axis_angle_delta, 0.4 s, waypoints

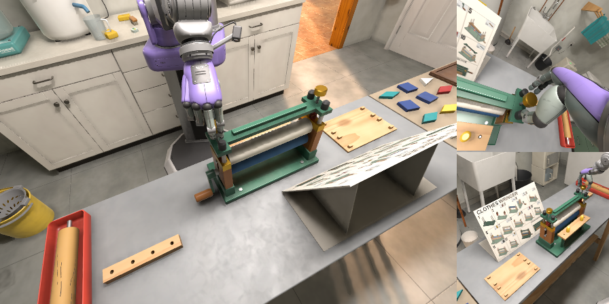R 640 196 276, -1 -1 -100, 99 11 -1, 46, tips 15 17 122, 24 78 123, 6 78 123, -8 31 78, -18 32 70. Base. Camera 991 240 586, -65 -4 -76, 2 100 -7

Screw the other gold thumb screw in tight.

position: 0.1 0.0 0.1; rotation: 0.02 0.00 1.00 31.4; gripper: 4.6; thumb: 0.0 0.0 0.0; index: 0.0 0.0 0.0; middle: 0.0 0.1 0.0; ring: 0.0 0.0 0.0; little: 0.0 0.1 0.0
